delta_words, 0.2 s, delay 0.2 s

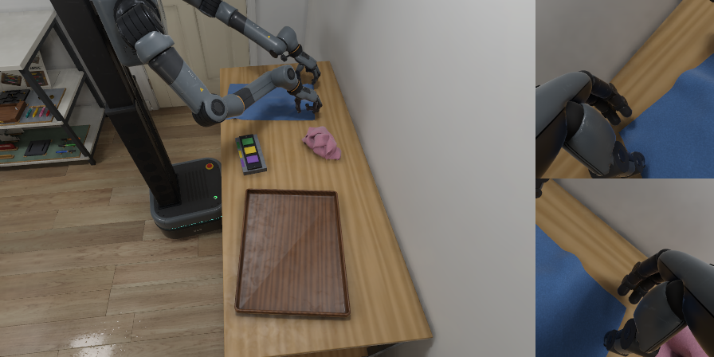R 161 908 1025, 2 100 1, 99 -2 10, 47, tips 17 15 124, 26 78 125, 6 78 125, -13 40 67. L 176 908 1229, 2 100 0, -98 2 18, 47, tips 17 -15 123, 26 -79 125, 6 -78 124, -13 -41 66. Base. Camera 953, -1 81 59, 100 1 0

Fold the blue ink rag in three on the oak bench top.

R right 7 up 4 tipaway 0 close 1t500500500i500500500m500500500r500500499 L right 8 up 3 close 1t500500500i500500500m500499500r500500500 B500500500
